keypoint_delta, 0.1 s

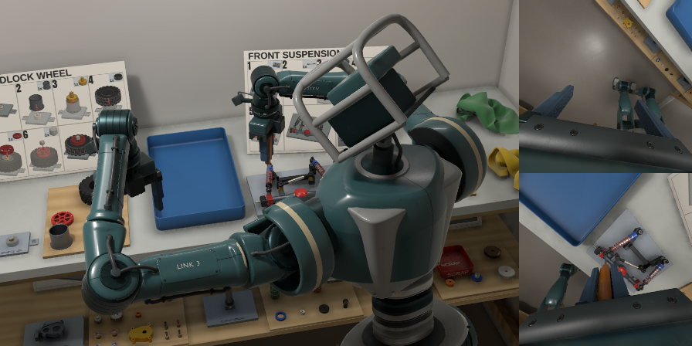R -17 1048 1558, 0 100 1, 38 -1 92, 20. L -283 905 1139, 0 100 0, 79 0 62, 110. Base. Camera 1213, -2 58 81, 100 3 0

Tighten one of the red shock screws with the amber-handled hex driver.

R501500500503500504499500495 L500500500 B500500500
